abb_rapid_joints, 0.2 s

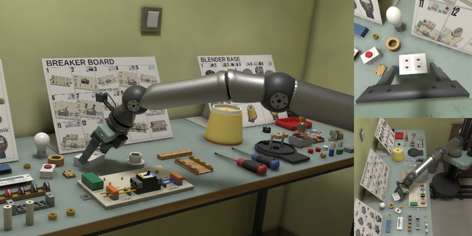R joints -2 72 -15 35 2 41 22, 885 -78 35, 53 -22 -82, -37 -93 0, 90. Torso joints 446. Camera 601 1122 500, 5 -96 -27, -99 -7 9
MoveAbsJ [-2.2,71.8,-15.4,35.2,1.9,41.0,22.4], vmax, fine, tool0;
g_MoveTo 90.1;
Set_torso [446.4];

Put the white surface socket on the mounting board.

MoveAbsJ [-1.8,73.1,-15.4,33.3,1.9,41.6,22.4], vmax, fine, tool0;
